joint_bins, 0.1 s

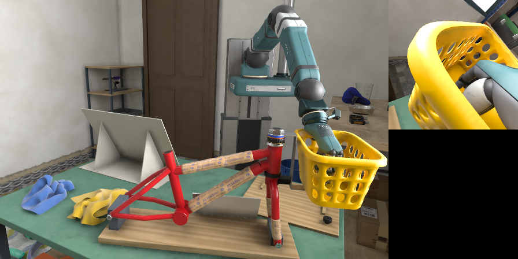R joints -2 62 73 8 0, 768 38 933, 0 0 -100, 100 3 0, 8, tips 8 30 125, 18 60 125, 7 44 70. Torso joints 756. Base. Camera 1439 -322 1234, -97 2 -26, 2 100 2

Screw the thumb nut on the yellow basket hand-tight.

128 128 128 128 128 18 127 121 129 127 134 130 128 128 128 128 128 128 128
